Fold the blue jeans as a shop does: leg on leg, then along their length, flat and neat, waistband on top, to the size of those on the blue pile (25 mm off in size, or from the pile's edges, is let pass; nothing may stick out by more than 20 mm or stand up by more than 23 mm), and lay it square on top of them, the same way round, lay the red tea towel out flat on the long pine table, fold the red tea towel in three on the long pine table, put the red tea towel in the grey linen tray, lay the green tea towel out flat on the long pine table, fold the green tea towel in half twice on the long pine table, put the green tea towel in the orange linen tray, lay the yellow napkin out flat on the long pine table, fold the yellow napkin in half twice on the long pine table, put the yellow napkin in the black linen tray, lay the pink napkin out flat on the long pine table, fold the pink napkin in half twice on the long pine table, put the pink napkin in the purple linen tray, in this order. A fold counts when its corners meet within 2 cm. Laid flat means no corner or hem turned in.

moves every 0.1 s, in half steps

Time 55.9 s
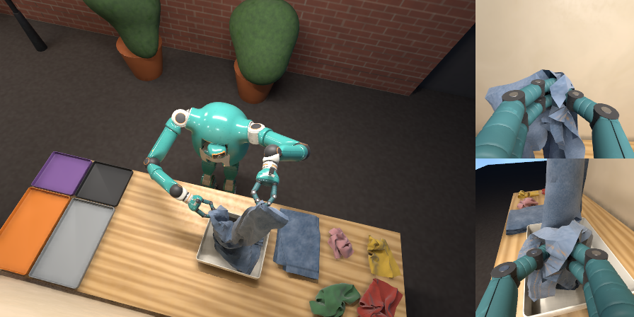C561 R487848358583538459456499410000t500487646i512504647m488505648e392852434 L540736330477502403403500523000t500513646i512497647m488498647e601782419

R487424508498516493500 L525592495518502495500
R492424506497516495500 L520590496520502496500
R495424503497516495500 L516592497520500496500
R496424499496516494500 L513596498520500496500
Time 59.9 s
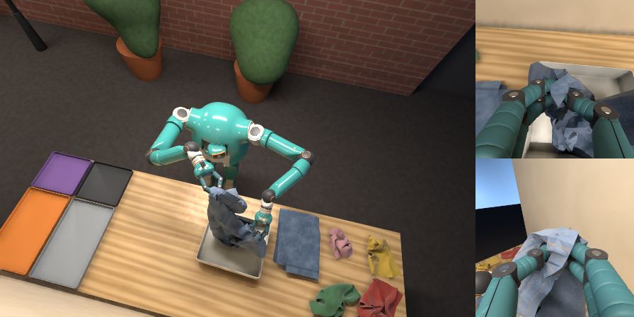C561 R494765356553509416415500447000t500488645i512505648m488505648e409808420 L550849327483570431403500523000t500513646i512497647m488498647e612804421

hold
hold
hold
hold
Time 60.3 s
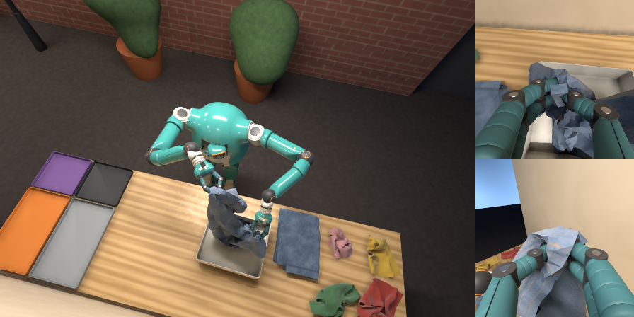C561 R494765356553509416415500447000t500488645i512505648m488505648e409808420 L550849327483570431403500523000t500513646i512497647m488498647e612804421

hold
hold
hold
hold
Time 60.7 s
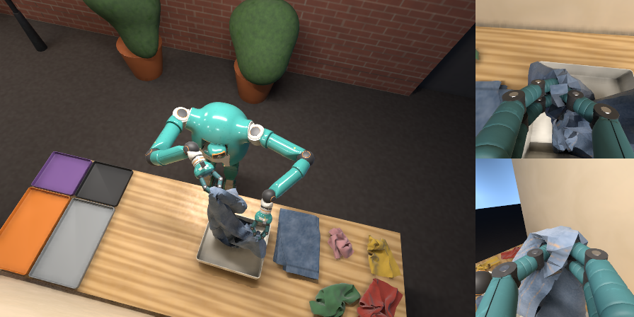C561 R494765356553509416415500447000t500488645i512505648m488505648e409808420 L550849327483570431403500523000t500513646i512497647m488498647e612804421

L499496502
hold
hold
hold
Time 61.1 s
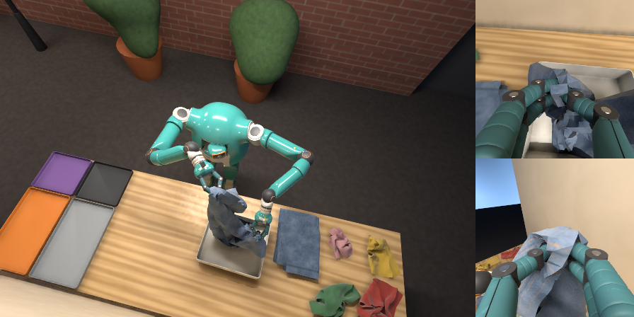C561 R494765356553509416415500447000t500488645i512505648m488505648e409808420 L550848328483570431403500523000t500513646i512497647m488498647e612804421

L500502500
Lt500480490i500512493m500513492
Lt500505498i500486500m500486500
Lt500528501i500467502m500465501
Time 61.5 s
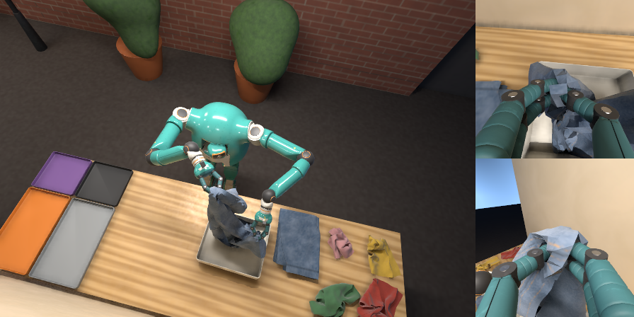C561 R494765356553509416415500447000t500488645i512505648m488505648e409808420 L550849327483570431403500523001t500513645i512495646m488495647e612804421

Lt500534501i500461501m500458500
Lt500532500i500469500
Lt500516499i500480498m500481498
Lt500506499i500491499m500492499
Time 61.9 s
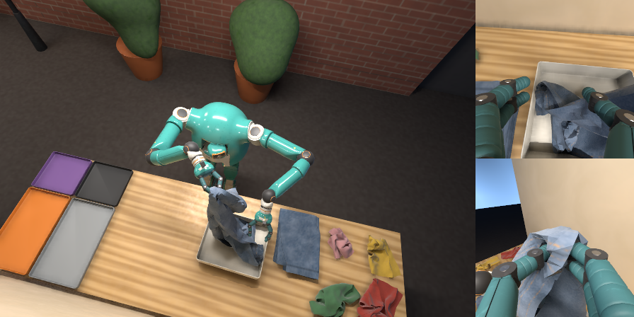C561 R494765356553509416415500447000t500488645i512505648m488505648e409808420 L550849327483570431403499523075t500548646i512457647m488456647e612804421

Lt500501500
hold
hold
hold
